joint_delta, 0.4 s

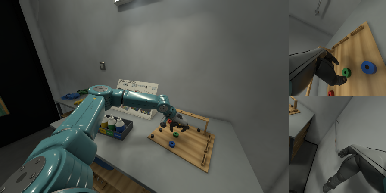R joints 29 88 51 122 104 -115 33, 332 -413 311, 0 0 -100, 100 0 0, 96, tips 15 -12 123, 21 106 124, 4 106 125. L joints 126 66 -118 102 79 -43 -1, 602 353 62, 18 25 -95, -80 61 1, 28, tips 15 -17 124, 15 -77 126, 6 -43 74. Torso joints 180. Base. Head 55 21. Camera 178 76 452, 53 77 -35, 82 -57 0

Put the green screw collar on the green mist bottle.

Rt500500500i500500500m500500500 L477500498488491527497501t500500500i500500500m500500499 B500500500 E499500
